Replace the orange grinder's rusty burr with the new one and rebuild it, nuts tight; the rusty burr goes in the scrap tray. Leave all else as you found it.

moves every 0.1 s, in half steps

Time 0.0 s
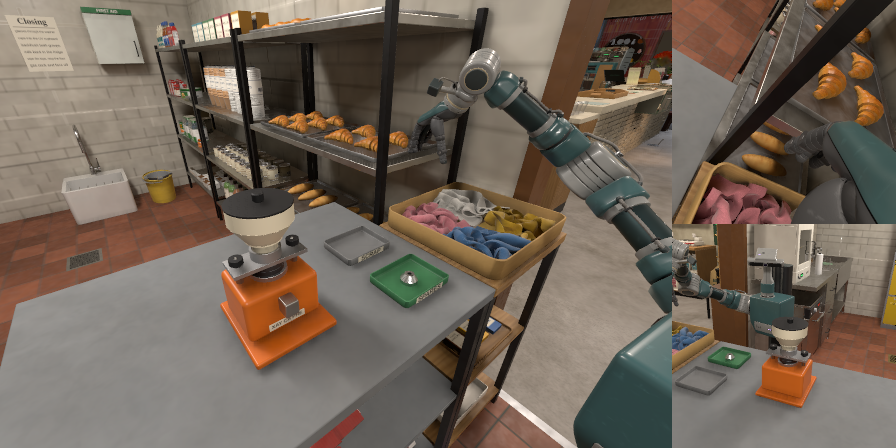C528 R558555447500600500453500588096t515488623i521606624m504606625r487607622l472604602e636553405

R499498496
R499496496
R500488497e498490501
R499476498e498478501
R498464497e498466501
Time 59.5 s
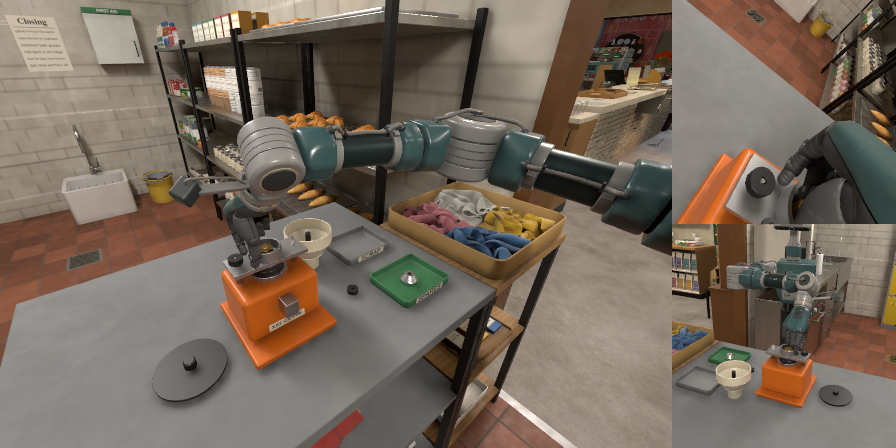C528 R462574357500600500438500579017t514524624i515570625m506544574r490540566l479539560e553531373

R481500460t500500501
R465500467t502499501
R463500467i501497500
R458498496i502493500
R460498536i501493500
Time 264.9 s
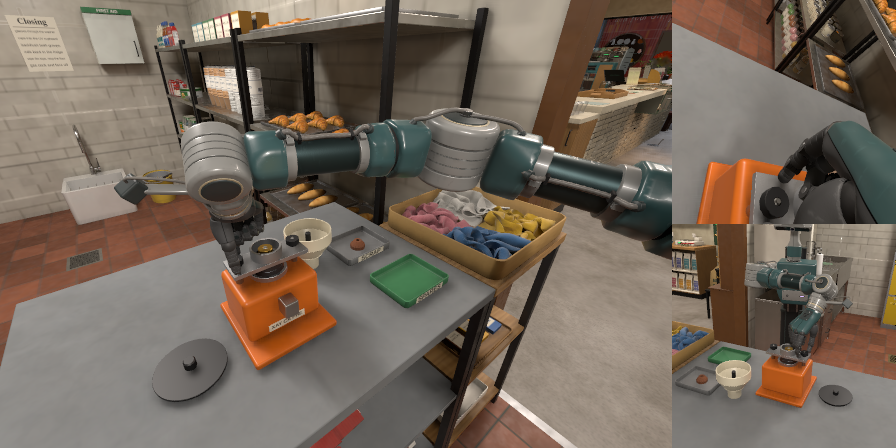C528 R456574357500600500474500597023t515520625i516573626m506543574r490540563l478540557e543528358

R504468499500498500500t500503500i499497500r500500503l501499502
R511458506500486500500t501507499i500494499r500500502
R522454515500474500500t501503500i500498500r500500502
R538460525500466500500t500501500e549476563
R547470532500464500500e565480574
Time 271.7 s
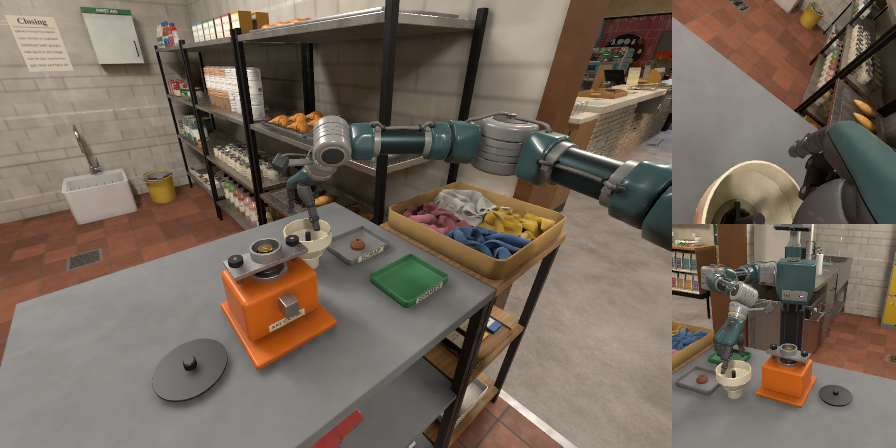C528 R479582410500600500439500579071t515488623i515605624m506543574r490540566l479539560e578535392

hold
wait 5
Rt501496499i501506498m500502506r500500502
Rt501488495i503514493m499515527r499503518l500499507
Rt500482489i505520488m498550540r497529544l499508531
Rt501481487i505519487m498572530r497571542l494544544
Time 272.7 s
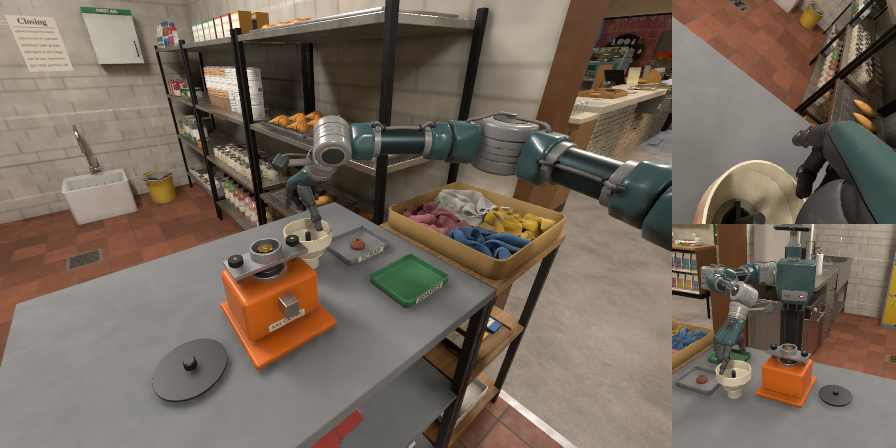C528 R479582410500600500439500579096t515474616i518620617m504572611r488552600l478540581e578535392

Rt498487489i504513489m499567508r499581521l490581520
Rt500494493i502507492l488575494
Rt500497496i501503496m501519492l496541481
Rr500512493l501510491
R502500496t500503503i500496504m500499503r500500501l504499500
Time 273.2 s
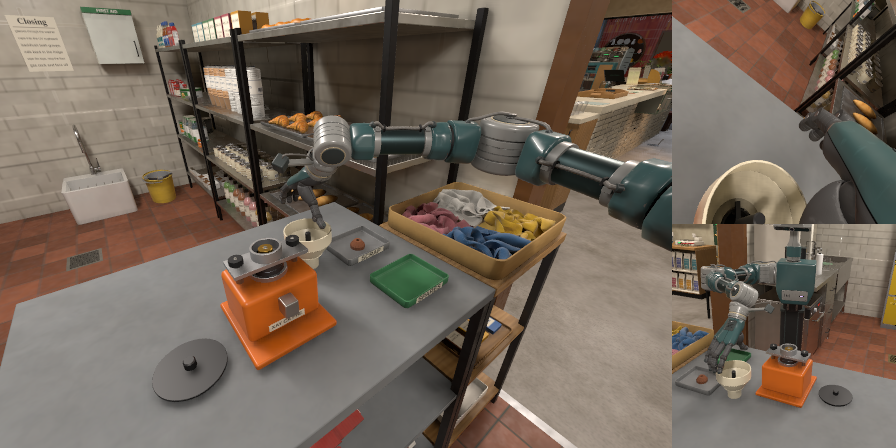C528 R479582410500600500439500579096t515463606i521630607m504629608r488628607l469622588e578535392

R506510492t500505505i500495505m500497504
R509520489i500495504m500496504r500496504l501499501
R507528490t500503503i500498501m500499500
R503532494t500504502i500497501m500498500
R502530496t500501501i500498502m500498502
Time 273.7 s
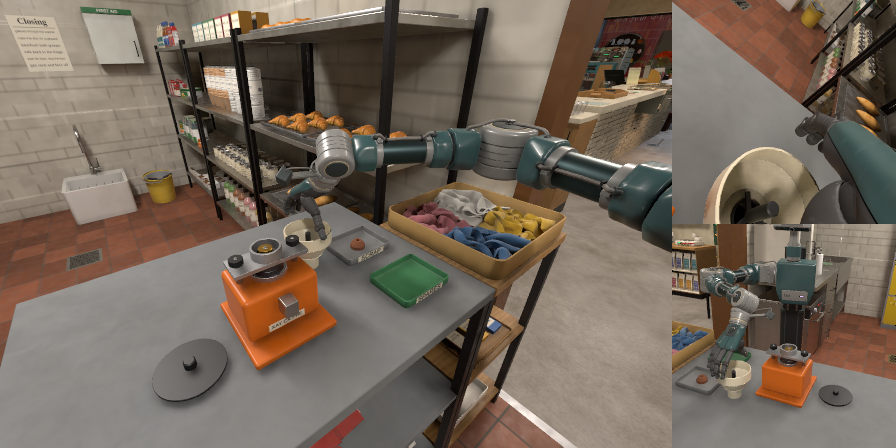C528 R480589409500600500439500579096t515470612i521624612m504625612r488624611l471620589e579538393

R500524497t500502501i500499501m500500501
Rt500507504i500497502m500498501
Rt499500500i500500501m500499500
Rt500502501i500498501m500499501r500497502l501497503
Rt500498499i500499501m500499502l501499502
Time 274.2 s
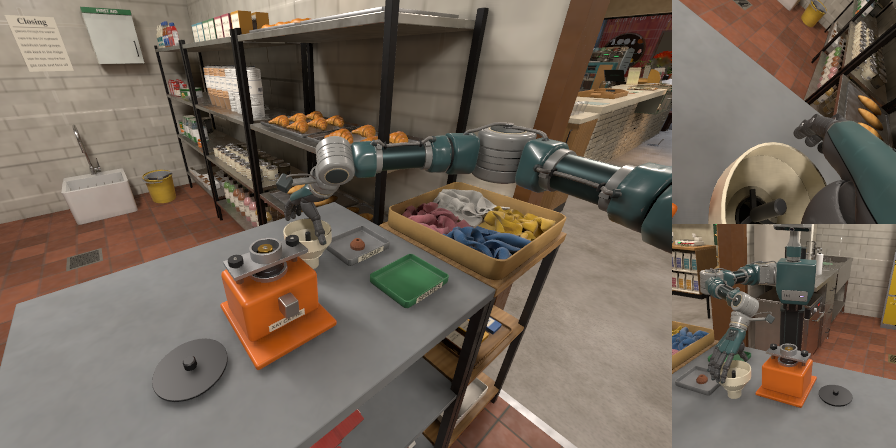C528 R480591409500600500439500579096t515473614i521621614m504623614r488623612l471619591e579540393

Rt500504503i500493505m500493506r500491506l501494505
Rt500508505i500489507m500488508r500488508l500490508
R502500496t500509505i500488508m500488508r500488508l500488509
Rt500507504i500488507m500488506r500488505l500490507
Rt500503502i500489505m500488503r500488502
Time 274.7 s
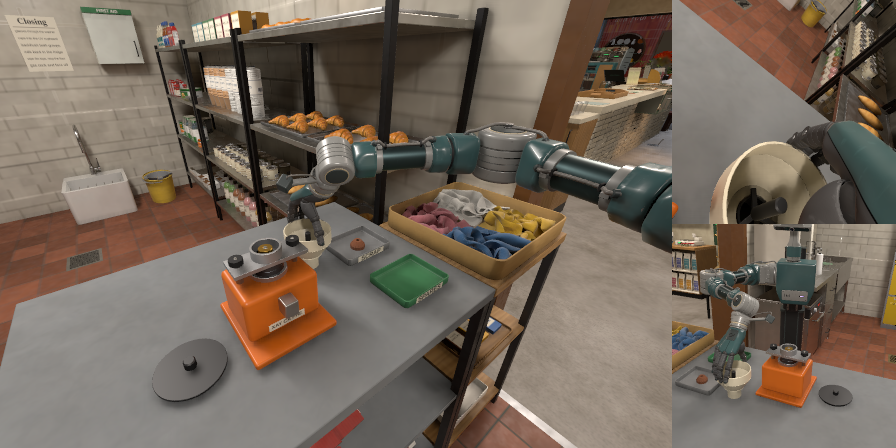C528 R480591408500600500439500579096t515481619i521609623m504608624r488606621l473602604e579540393

Rt500497498i500498501m500500499r500497501l499501500
R500500497t500506501i500497501m500502499
Rt500516504i500495500m500502499
Rt500516505i499493502m500497501r500498501
Ri499488504m500493502l501500500
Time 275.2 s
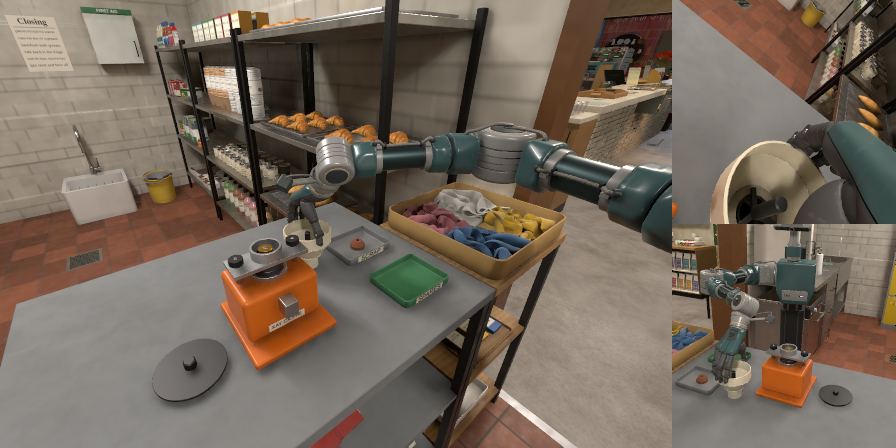C528 R480591408500600500439500579096t516485621i521609622m504610623r488606622l472602604e579540393

Rt498512503i499486505m500490503r500496501l500499501
hold
hold
R502496496
R502476496e499486499
R500450494e497474497
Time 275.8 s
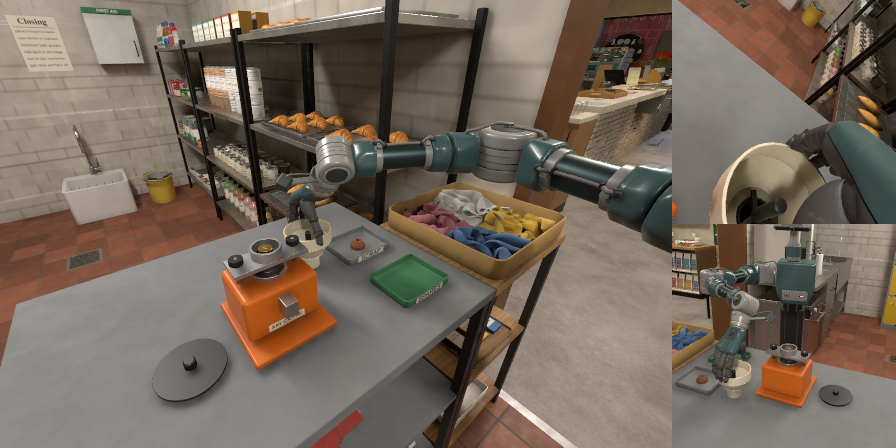C528 R480590408500600500439500579096t516484621i521609623m504608625r487605622l472601604e579539393

R496418487e490460493
R493402476e486454488
R490394463t497513502m501492501
R487402452
R483410442
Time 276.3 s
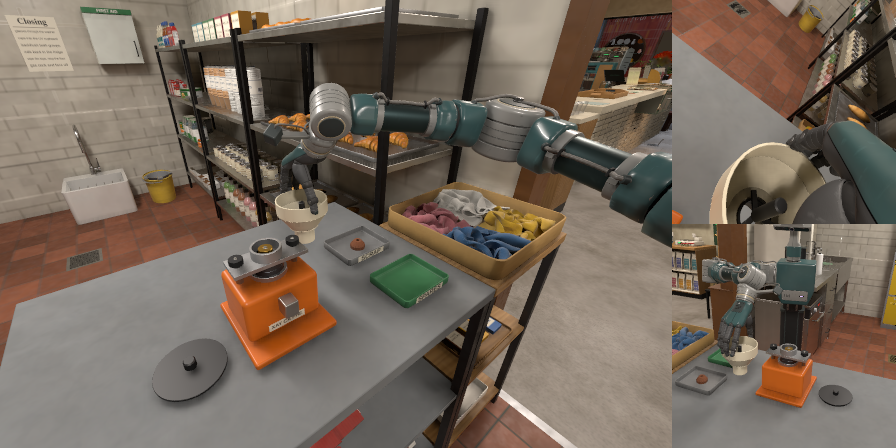C528 R478566402500600500439500579096t515484621i521609623m504608625r487605622l472601604e576527390

R479416434
R476422426
R474430417t497512502r501496501e461456459
R474440412
R472450407
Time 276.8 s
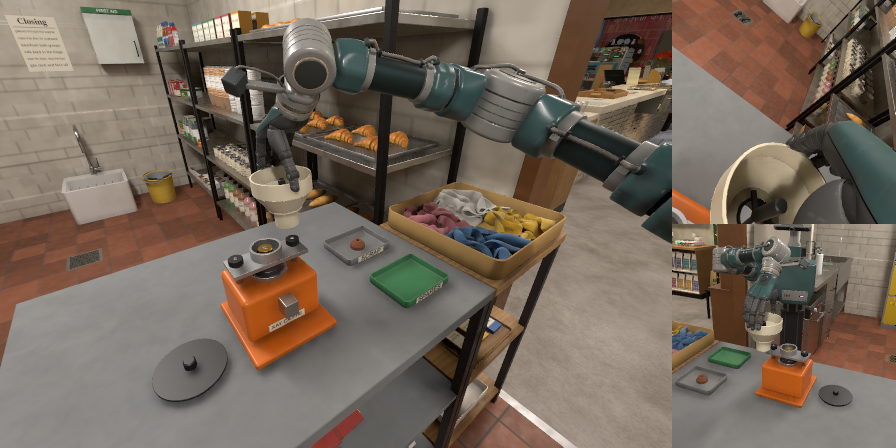C528 R471546382500600500439500579096t515484621i521609623m504608625r488605622l472601604e567516381

R472466410
R474482417
R483502442
R491516467
R497514489
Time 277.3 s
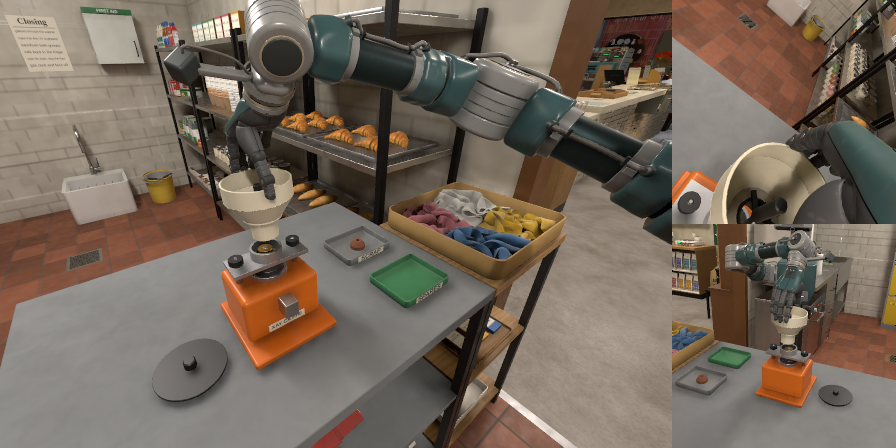C528 R466544365500600500439500579096t515484621i521609623m504608625r488605622l472601604e558514372

hold
R502498496
hold
hold
hold
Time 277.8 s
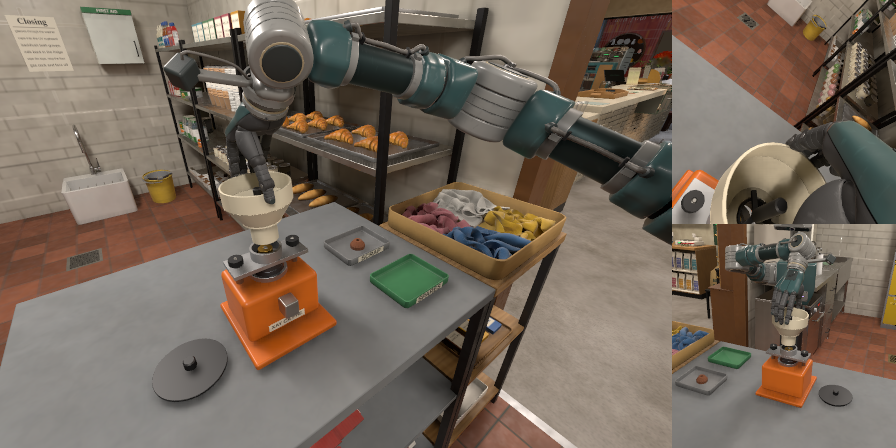C528 R466544364500600500439500579096t515484621i521609623m504608625r488605622l472601604e558514372

R497502506489500497500t496511502r501495501
R493508513478500491500
R487514518473500484500
R486518514476500484500
R491516505486500488500
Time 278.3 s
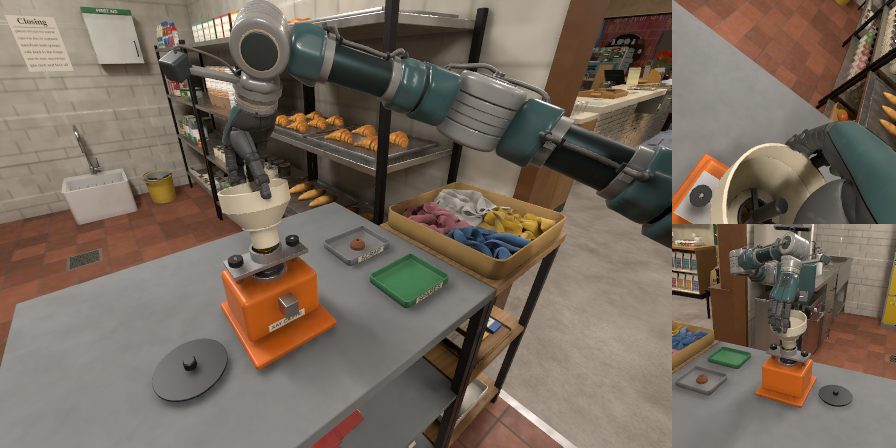C528 R463548367511598481440521577096t514484620i521609623m504608625r488605622l472601604e554517369

R500512500496500496500t499511502
R500506503
R497502506
R493500507
R493498504501500501500
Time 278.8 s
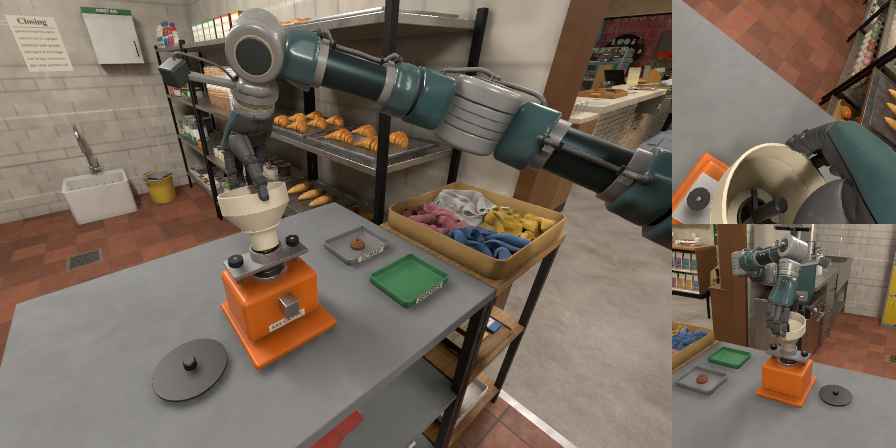C528 R462549369512597481440522577096t515484621i521608623m504608625r488605622l472601604e552518367

R503498494510500507500e510492510
R513498485518500513500
R519498479521500516500
R517502478521500516500
R513504479518500513500
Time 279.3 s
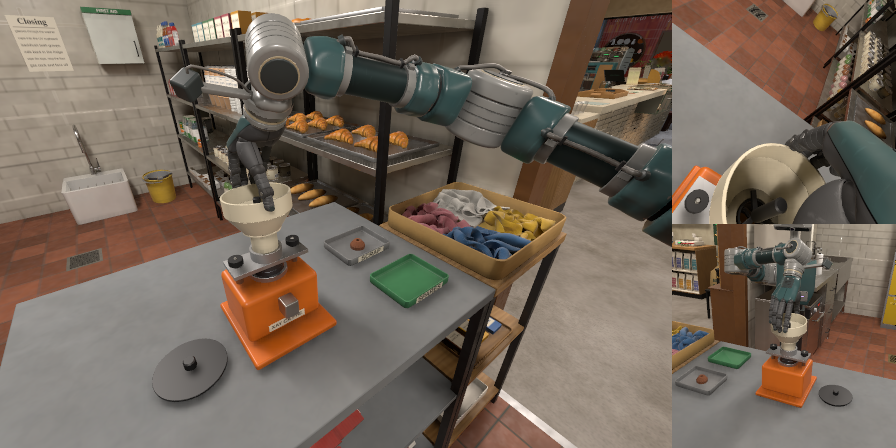C528 R465550366501600495439504579096t515483620i521608623m504608625r488605622l472601604e558517373

R510508482512500510500
R507510487508500506500
R506512492i498488504m501493501r500495501
R503512494500500500500
R502512496
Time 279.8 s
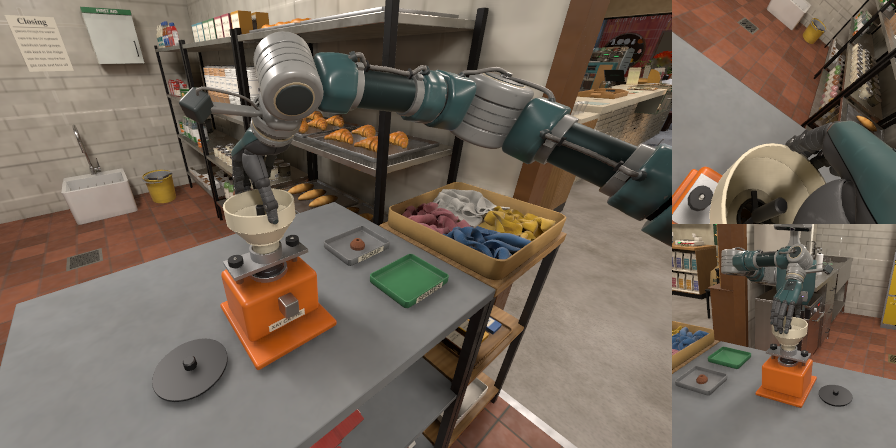C528 R466553364497600500439498579096t515483620i521608623m504608625r487604622l472601604e560518376

R502508496
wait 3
Rt499506501i499494502m501497500r500497501
R500500497t501500500i500501500m500500501r500500501
R500498497t500499500m500501500r500501500l500501499
Rt500499499i500502499m500502499r500502499l500502499
R502496496t499498499i500502499m500502498r500502499l500503498
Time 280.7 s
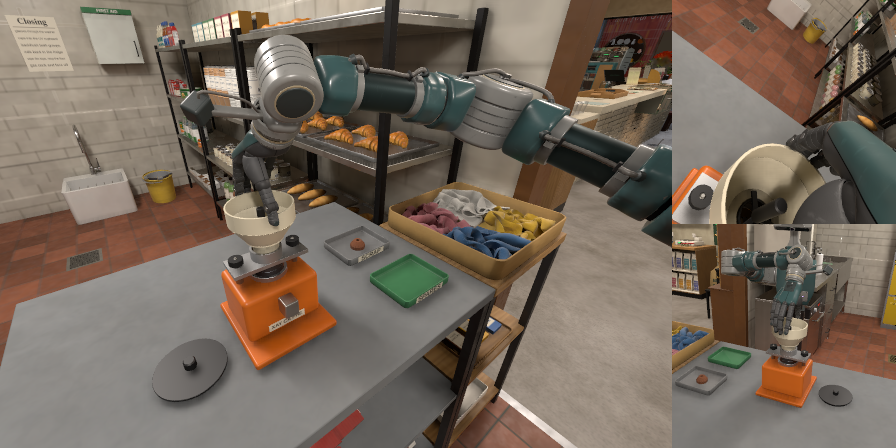C528 R466553364497600500439498579096t515481620i521610623m504609624r487606622l472602604e560518376

R502492496t500498498i500504498m500503498r500503498l500503498
R500482497t500493495i500512492m500510494r500509495l500509494
R499472496t502489493i500516488m500513491r500513492l499515489
R489466483500496500500t497492495i500511491
R475468468500490500500t499497498i500504496r500509494
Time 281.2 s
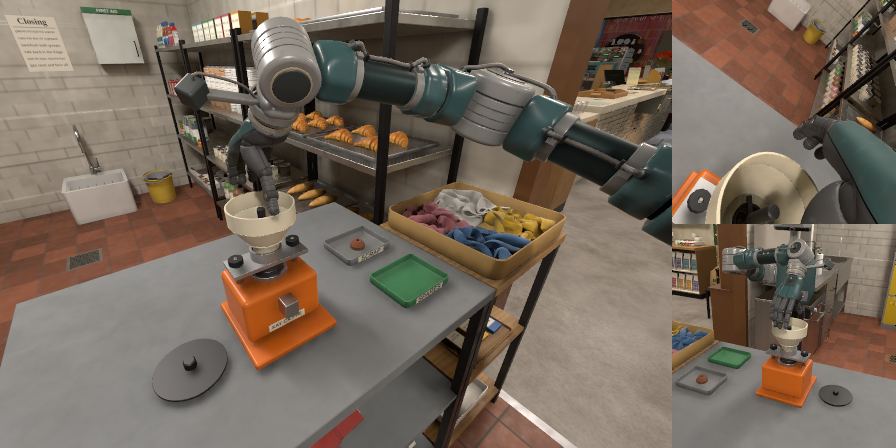C528 R465548363497600500438498579096t516470613i521623613m504622615r487619614l471615594e559516374

R455480444501484499500l500505495e463488452
R438494429501482499500t501500500e449494435
R431514422501482499500e445510431
R435534424500480500500t501503501i500498502m500497502r500496503l500496503e445524436
R444556432500480500500t500507504i500492506m500491506r500491506l501491508e456536448
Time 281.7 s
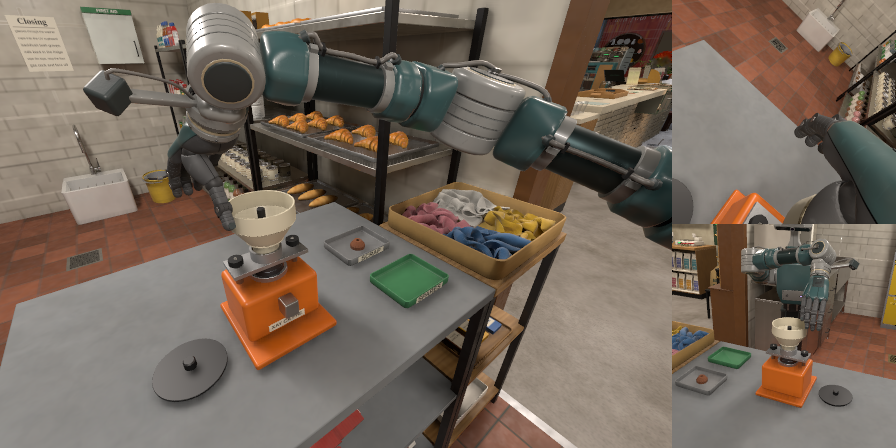C528 R450549346499600500426499567096t515471613i521623613m504623615r487623612l472618592e547516358

R452572444500480500500t500511507i500488508m500488508r500487508l500488510e463544458
R461586454500480500500t500508505i500487508m500488507r500487508l500489508e470550471
R468594464501480501500t500506503i500488507m500488506r500488505l500489507e479554484
R477600473503480500500t500504502i500489505m500489503r500488502l501490505e486558491
R485602478501480499500t500506503i500488503m500489502r500489500l500491504e486560494
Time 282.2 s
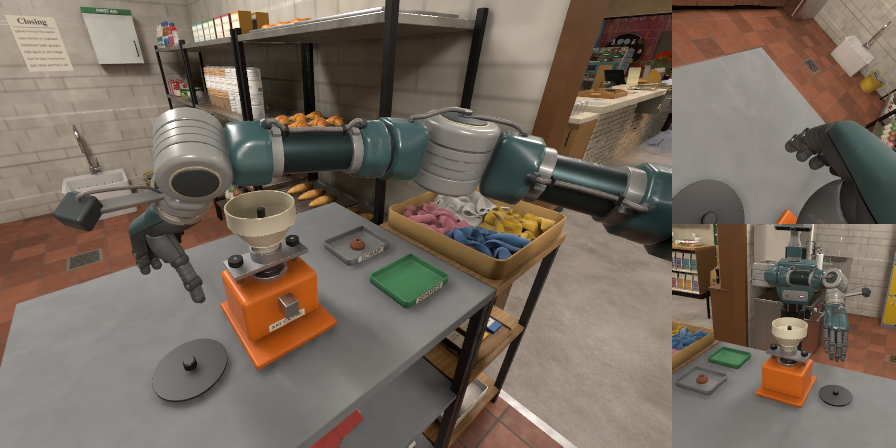C528 R439572335499600500415499552096t515483620i521605624m504605625r487603622l472599605e540529351

R490604484500480500500t500506503i500490501m500489500r500488500l500492504e494558503
R495602491500482500500t500510503i500490500m500487500r500487500l500499501
R499588496500484500500t500510502i500489500m500488500r500487500l500496502
R500570497500488500500t500508501i500489500m500488500r500488500l500491501
R501540499500494500500t500509500i500489500m500488500r500488500l500489502
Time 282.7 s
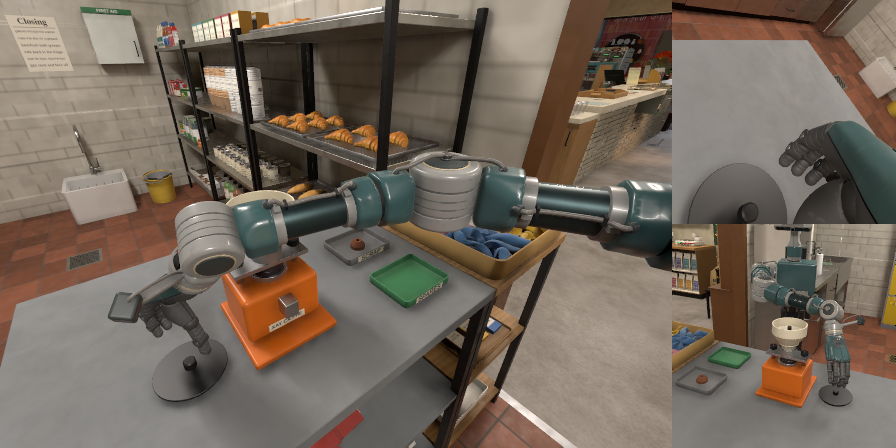C528 R437597332500600500408500538076t515496624i521587626m504586625r487584621l472589609e539543352

Rt500512500i500489500m500488500r500495500l500489500
Rt500513500i500494500m500495500r500495500l500496500
Rt500513500i500495500m500496500l500496500
Rt500513500i500497500l500497500
Rt500503500i500497500m500498500
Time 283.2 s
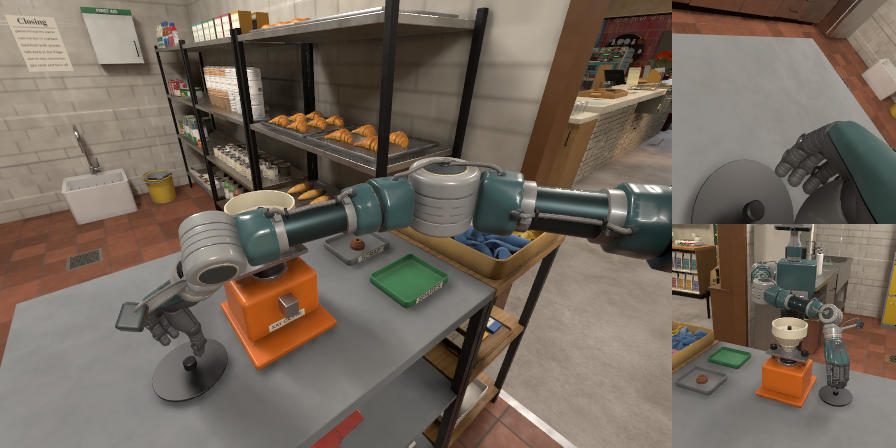C528 R437599332500600500407500538047t515514624i521576626m504575625r487575621l472578609e539544352

Rt501508500i500493499m500497500
R504498499t500503500i500499500m500499500
Rt500506500i500498500m500499500
R503498500t500501500i500503500m500501500
hold
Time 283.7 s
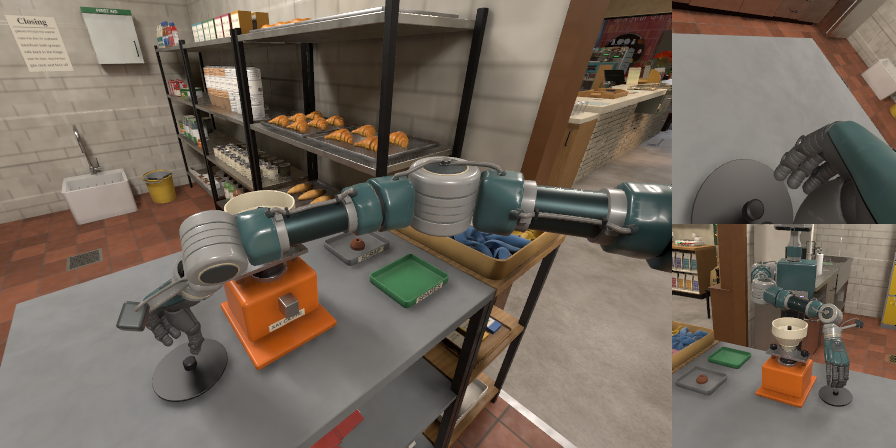C528 R438599333500600500407500538037t515520624i521572625m504573625r487575621l472577609e539544353

Rt500499500m500501500
R503506497
R502520496
R502534496e499530493
R502544496e502540493
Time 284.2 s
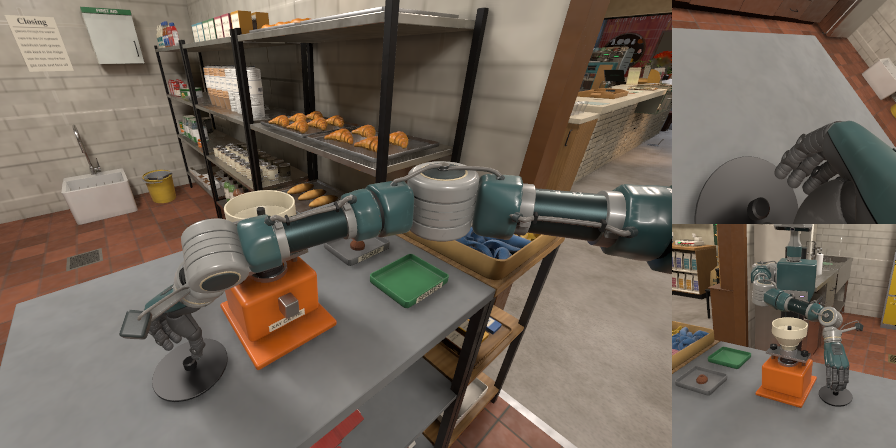C528 R437602332500600500407500538040t515520624i521574625m504574625r487575621l472577609e539547352

R503542497
R503534497
R503520497
R501508499
hold
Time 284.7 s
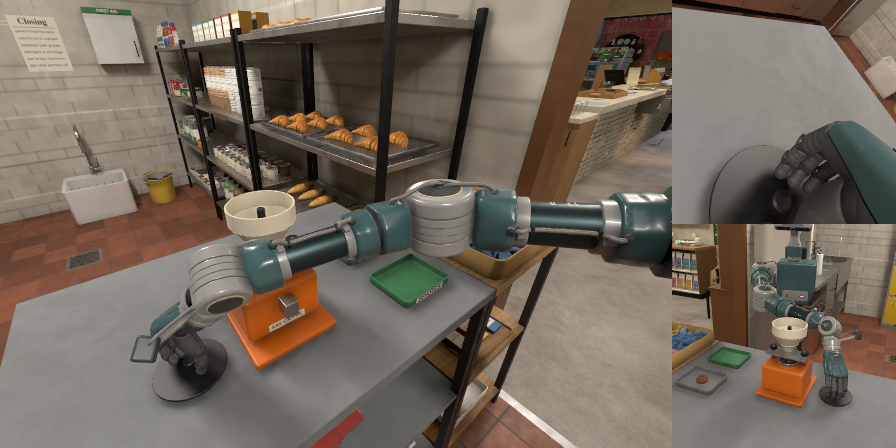C528 R437610332500600500407500538040t515520624i521574625m504574625r487575621l472577609e539552351

hold
Rt500505500i500495500m500495500r500495500l500495500
Rt500511500i500490500m500489500r500489500l500489500
Rt500512500i500489500m500488500r500488500l500488500
Rt500511500i500489500m500489500r500489500l501489500
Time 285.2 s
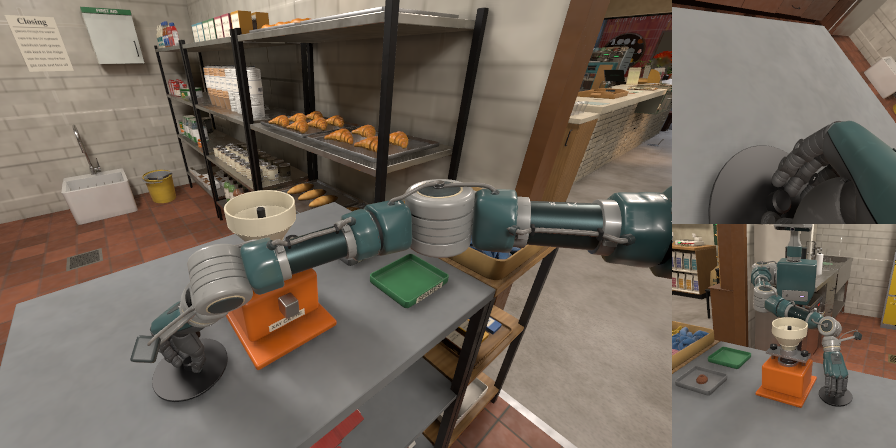C528 R437610332500600500407500538019t515530624i521564625m504563625r487564622l472566609e539552351

Rt500502500i500499500m500499500r500494500l501495500
Rt501507498i500496499m500499499r500495500l500496500
Rt501514495i500494498m500497498
Rt501516494i500491497m500495498
Rt501512496m500494498l500499500
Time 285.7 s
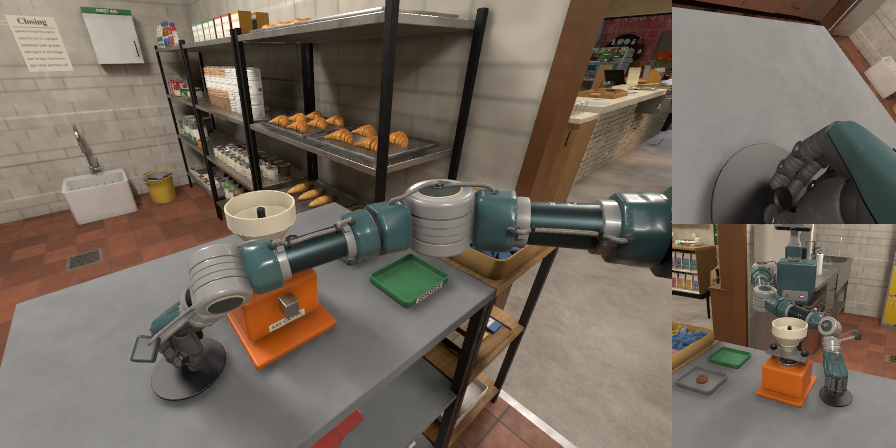C528 R437610332500600500407500538012t516535623i521562625m504562625r487558622l472560609e539552351

Rt500508498i499493498m500495499r500499500l500498500
hold
hold
Rt501511497r500499500
R501484499500502500500
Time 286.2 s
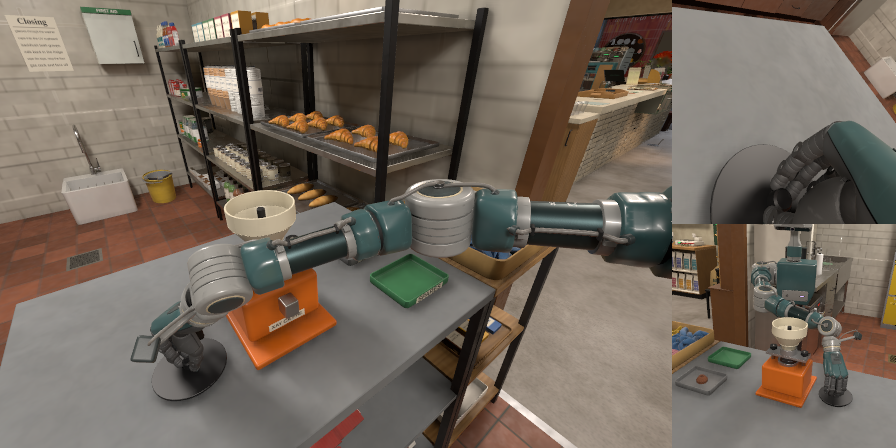C528 R437610332501600500408500538013t515534624i521561625m503561625r487556622l472558609e539552351

R501458499500504500500
R504426499500508500500
R506402500500512500500
R507388502500516500500t500512496i500492498m501495498
R506384503500516500500t501513496m501494498e499434490
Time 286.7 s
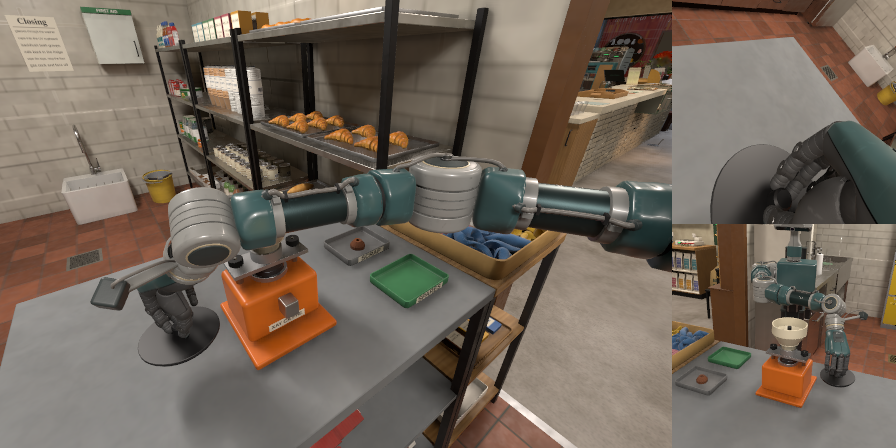C528 R438587332500600500412500547013t515534624i521561625m504561625r487556622l472558609e539542352

R508384506500516500500t501515495i500490497e495432486
R511386509500516500500t501516495e500434486
R514386512500516500500t501517494m500493497r500499500l501499500e502440484
R518388516500516500500i499490497
R524390522500516500500
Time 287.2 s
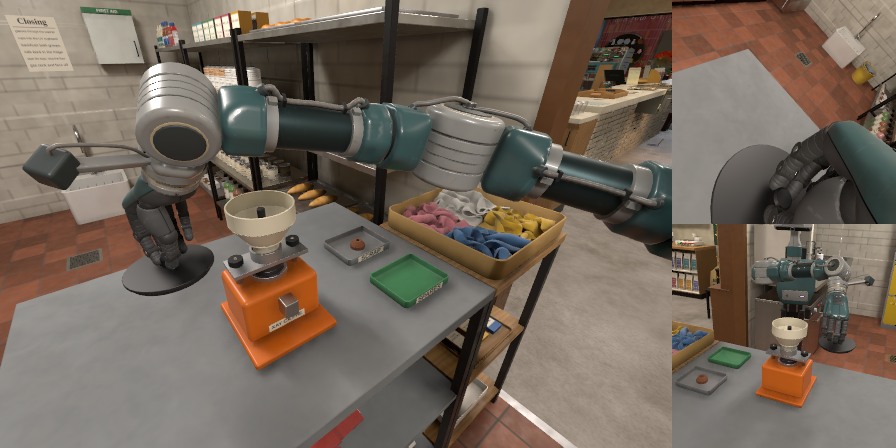C528 R441557336500600500420500560012t515534624i522561625m503561626r487555622l473557609e539525349

R529394528500516500500
R537400539501516499500e518444502
R547410549501516499500e532438516
R558432561500516500500e540450542
R566462569500516500500e547474563
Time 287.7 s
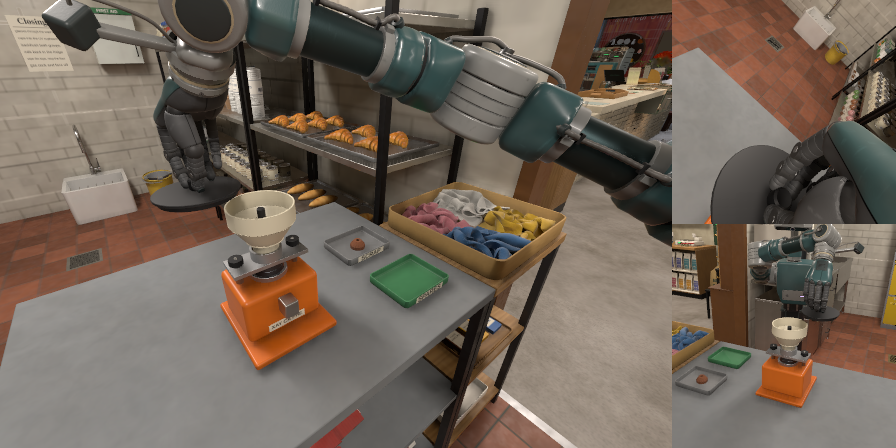C528 R453535349500600500430500571012t515535624i522561626m503561626r487555622l473557609e546510353

R568498574500516500500t501513496i499491497e551498576
R569528572500516500500t500510497i499492497e553514582
R557544556500512500500m501494498e544522569
R537546536499510499500t500512496
R517534515t501514496
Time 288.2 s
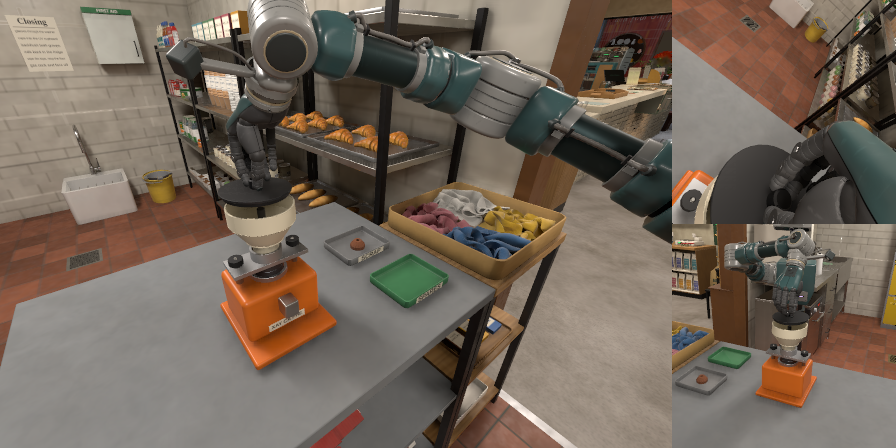C528 R467543365500600499439501579012t515533624i521560625m504561626r487555622l473557609e559513372

R504516502501502499500
Rt501513496
hold
hold
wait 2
R500498494
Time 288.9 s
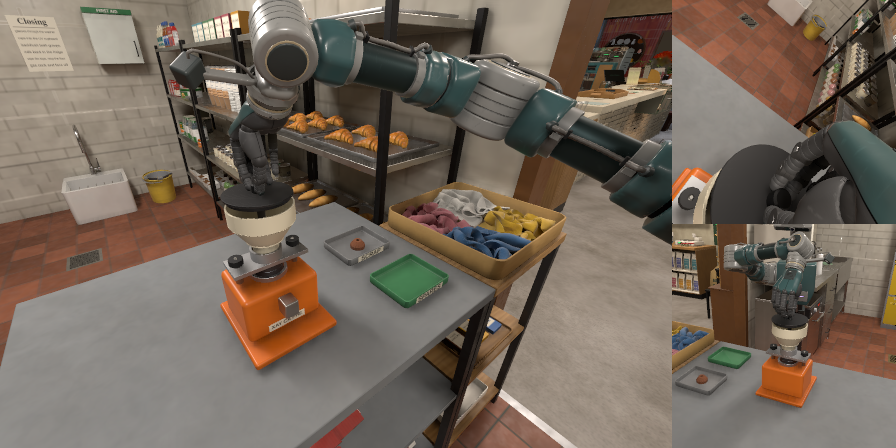C528 R467544365500600500439500579012t515534624i521561625m504561626r487555622l473557609e559514373

hold
hold
hold
R502500496
R503504494
R506508494
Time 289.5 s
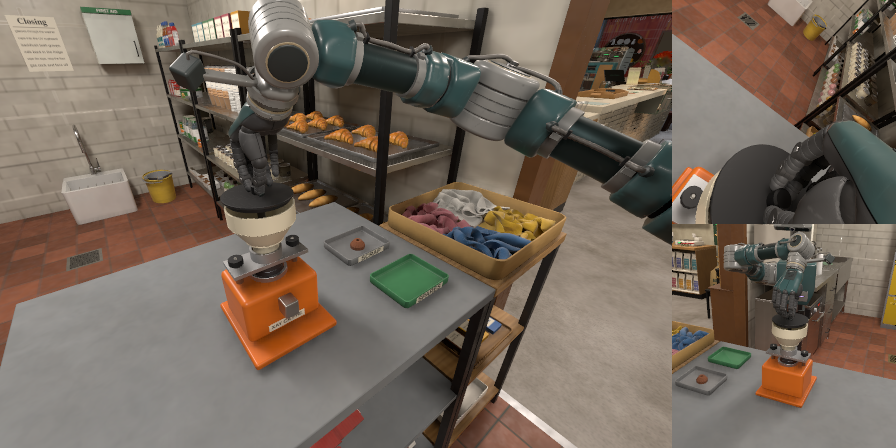C528 R467545364500600500439500579012t515534624i521561625m504561626r487555622l473557609e559514373

R504510496
R502508496
R500508494
R500508494
R500508497
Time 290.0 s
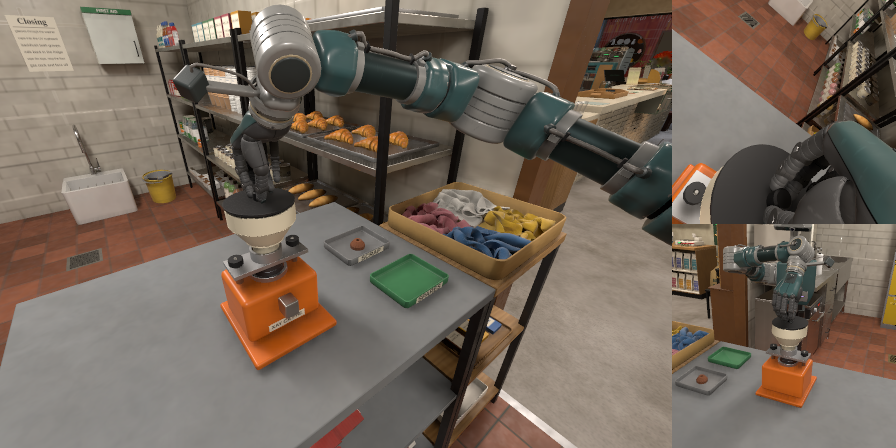C528 R467547364500600500439500579012t515534624i521561625m504561626r487555622l473557609e560515374

R501506499
hold
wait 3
Rt501510497i499493498
Rt500504499i500497499m500498499
Rt500499500i500501500m500501500
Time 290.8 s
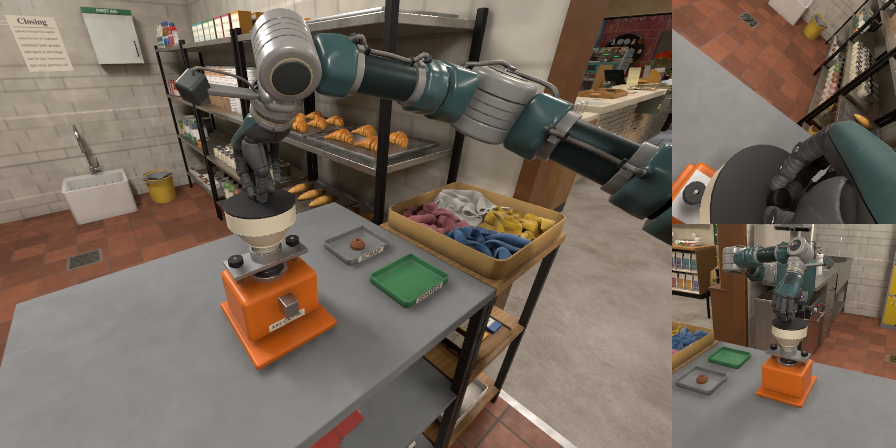C528 R467548364500600500439500579013t515533624i521561625m504561626r487555622l473557609e560515374

Rt500499500m500502500r500502500l500502500
Rt500499500i500502500m500502500r500503500l500503500
Rt500498500i500502500m500503500r500503500l500503500
Rt500495500i500506500m500506500r500506500l500506500
Rt500488500i500510500m500512500r500516500l500512500
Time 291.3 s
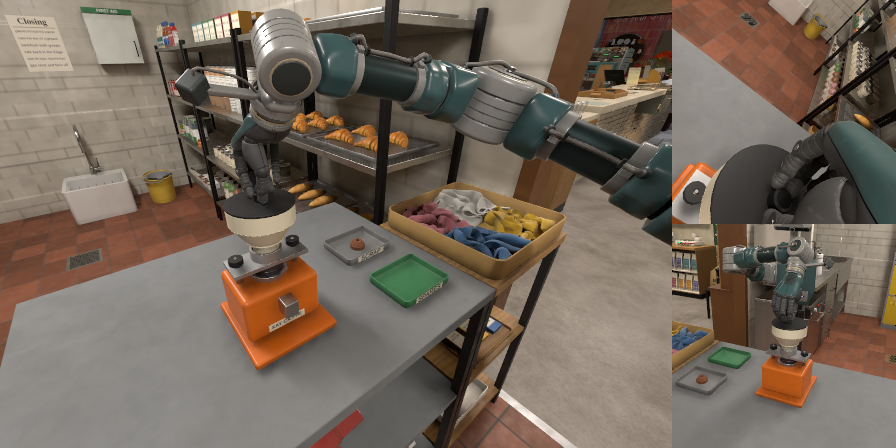C528 R467548364500600500439500579020t515530624i521564625m504565626r487559622l473561609e560515374

Rt500485499i500511500m500514499r500514500
Rt500487499i500507500m500512499r500511500l500511500
Rt500496500m500504500l500507500
Rt500502500i500502500m500498500
Rt500504501m500496501
